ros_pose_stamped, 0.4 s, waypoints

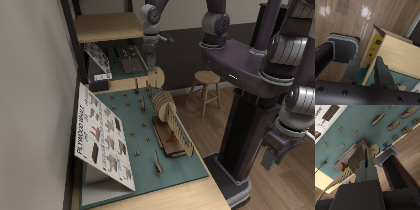R 413 -166 317, 0 -1 -100, -66 -75 0, 4. L 287 399 229, 1 -1 -100, 100 0 1, 32. Base. Camera 743 583 708, -35 -73 -59, -90 44 -1
right_pose: {position: {x: 0.4129, y: -0.1659, z: 0.3169}, orientation: {x: 0.936, y: -0.351, z: 0.004, w: 0.003}}
right_gripper: {position: 0.0037}
left_pose: {position: {x: 0.2868, y: 0.3992, z: 0.2291}, orientation: {x: 0.707, y: 0.707, z: 0.000, w: 0.004}}
left_gripper: {position: 0.0317}
base: {forward: 0.0000, left: 0.0000, turn_left: 0.000}

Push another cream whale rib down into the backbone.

right_pose: {position: {x: 0.4161, y: -0.0412, z: 0.3172}, orientation: {x: 0.994, y: -0.111, z: 0.000, w: 0.001}}
right_gripper: {position: 0.0000}
left_pose: {position: {x: 0.2868, y: 0.3995, z: 0.2290}, orientation: {x: 0.707, y: 0.707, z: 0.000, w: 0.004}}
base: {forward: 0.0001, left: 0.0001, turn_left: 0.000}
